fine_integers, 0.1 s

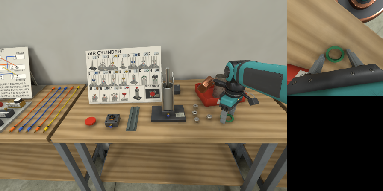R 479 -111 15, 0 0 -100, -51 86 0, 70. Base. Camera -18 317 539, 83 -10 -56, -17 -98 -9
47935,-11091,1517,8259,-30285,-29,6976,0,0,0

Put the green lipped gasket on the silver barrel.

47919,-11148,1514,8280,-30360,-50,6676,2,-1,-2
